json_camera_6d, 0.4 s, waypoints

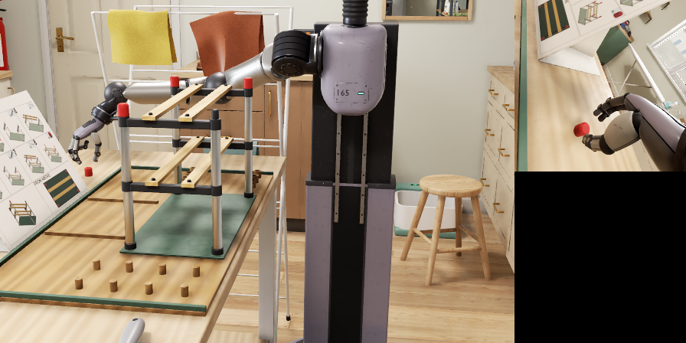R -479 -35 1981, 0 96 27, -90 11 -41, 33, tips 12 16 104, 20 62 105, 6 62 105, -8 34 55. Base. Camera 556, 0 -96 -27
{"arm": {"position": [-0.479, -0.035, 1.981], "rotation": [0.429, 0.249, -0.868, -0.903, 0.115, -0.413], "gripper": 0.033, "thumb": [0.012, 0.016, 0.104], "index": [0.020, 0.062, 0.105], "middle": [0.006, 0.062, 0.105], "ring": [-0.008, 0.034, 0.055]}, "base": [0.000, 0.000, 0.000]}

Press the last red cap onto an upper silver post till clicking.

{"arm": {"position": [-0.478, -0.008, 1.988], "rotation": [0.437, 0.247, -0.865, -0.900, 0.117, -0.421], "gripper": 0.033, "thumb": [0.012, 0.017, 0.104], "index": [0.020, 0.061, 0.105], "middle": [0.005, 0.062, 0.105], "ring": [-0.008, 0.034, 0.055]}, "base": [0.000, 0.000, 0.000]}
